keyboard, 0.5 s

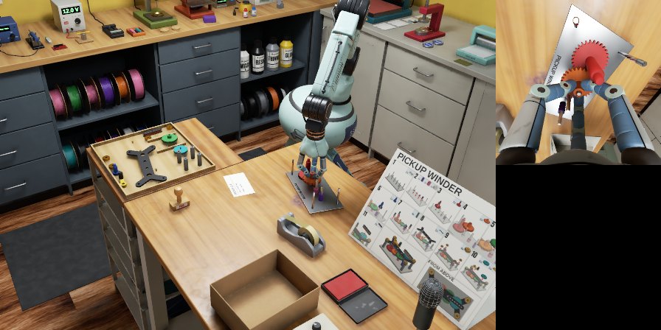R 225 963 1373, 1 100 2, 98 -1 22, 10, tips 0 -12 146, 10 7 146, -12 8 146. Base. Camera 1824, 0 56 83, 100 -1 0

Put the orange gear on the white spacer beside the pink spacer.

> f4 x10 thumb 0 -1 1
